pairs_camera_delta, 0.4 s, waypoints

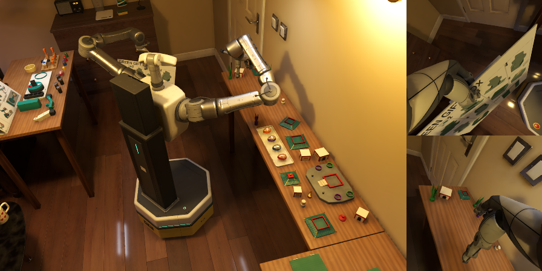R 240 -390 1910, 8 73 68, 66 -55 52, 104, tips 9 -10 133, 25 112 135, 7 113 135, -11 113 131. L -402 -475 2205, -10 96 25, -32 20 -93, 0, tips 18 -44 133, 24 -59 135, 6 -55 135, -12 -51 130. Base. Camera 1995, -8 -73 -68

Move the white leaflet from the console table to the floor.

R: position x=+0 y=+1 z=-1 rotation rx=+0.1 ry=+0.0 rz=+0.0 | L: position x=+11 y=+60 z=+63 rotation rx=+0.0 ry=-1.1 rz=-0.9 thumb thumb_x=-4 thumb_y=-35 thumb_z=-20 index index_x=-3 index_y=+18 index_z=-9 middle middle_x=-1 middle_y=+11 middle_z=-6 ring ring_x=+1 ring_y=+3 ring_z=-1 | base forward=+0 left=+0 turn_left=+0.0
